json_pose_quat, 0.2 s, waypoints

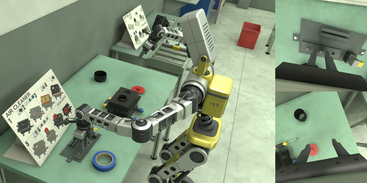R 461 -266 220, 40 -3 -92, -8 -100 0, 72. L 466 470 35, -1 0 -100, 2 -100 0, 26. Base. Camera -61 1363 1075, 25 -79 -56, -92 -38 11
{"right": {"position": [0.461, -0.266, 0.220], "rotation": [0.007, 0.978, -0.042, 0.205], "gripper": 0.072}, "left": {"position": [0.466, 0.470, 0.035], "rotation": [0.000, -1.000, -0.009, 0.003], "gripper": 0.026}, "base": [0.000, 0.000, 0.000]}

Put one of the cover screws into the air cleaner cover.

{"left": {"position": [0.466, 0.470, 0.030]}}
